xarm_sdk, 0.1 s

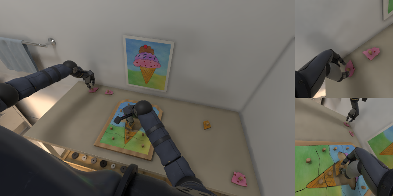R 496 15 44, 1 3 -100, 70 71 2, 2, tips 15 32 125, 16 55 126, 7 44 66, -10 42 59, -21 41 53. L 709 350 48, 1 0 -100, -100 0 -1, 12, tips 15 -28 125, 15 -66 125, 6 -43 74, -10 -40 66, -21 -39 59. Base. Camera 62 -170 656, 71 16 -68, 25 -97 4
right.set_servo_cartesian([496.2, 15.2, 43.5, 178.6, -0.8, 135.5])
right.set_gripper_position(18)
right.move_thumb(14.8, 32.5, 124.5)
right.move_index(16.1, 55.0, 126.1)
right.move_middle(6.5, 44.0, 66.2)
right.move_ring(-9.8, 42.2, 58.9)
right.move_little(-21.2, 40.8, 53.2)
left.set_servo_cartesian([709.3, 350.1, 47.5, -179.7, 0.0, -90.2])
left.set_gripper_position(103)
left.move_thumb(14.9, -27.9, 124.8)
left.move_index(14.9, -65.8, 125.5)
left.move_middle(6.3, -43.4, 74.0)
left.move_ring(-10.2, -40.5, 65.7)
left.move_little(-21.2, -38.8, 59.3)
base.move(0.0, 0.0, 0.0)

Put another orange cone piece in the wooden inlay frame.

right.set_servo_cartesian([494.9, 15.2, 43.4, 178.7, -0.8, 135.5])
right.set_gripper_position(0)
right.move_thumb(15.5, 39.4, 122.6)
right.move_index(17.5, 46.9, 123.2)
right.move_middle(6.5, 44.0, 66.3)
right.move_little(-21.7, 40.6, 52.5)
left.set_servo_cartesian([709.3, 350.4, 47.5, -179.7, 0.1, -90.2])
left.set_gripper_position(102)
left.move_thumb(14.8, -28.0, 124.8)
left.move_index(14.8, -66.2, 125.4)
left.move_middle(6.2, -43.6, 74.2)
left.move_ring(-10.2, -40.6, 65.2)
left.move_little(-20.7, -39.1, 58.7)
